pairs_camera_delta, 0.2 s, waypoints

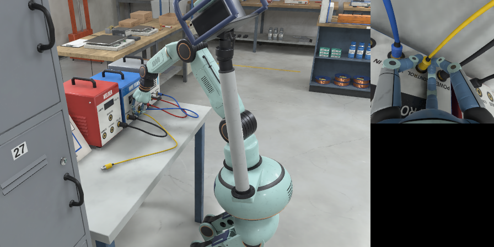R -253 -55 1841, -30 80 53, -36 42 -83, 9, tips 0 -29 145, 6 0 146, -3 1 146. Base. Camera 1696, -1 -89 -45

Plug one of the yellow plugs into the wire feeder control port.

position x=-8 y=-2 z=+3 rotation rx=+0.3 ry=-0.5 rz=+0.2 grip=+25 thumb thumb_x=+0 thumb_y=+30 thumb_z=-15 index index_x=-38 index_y=-19 index_z=-39 middle middle_x=+36 middle_y=-20 middle_z=-39 | base forward=+0 left=+0 turn_left=+0.0
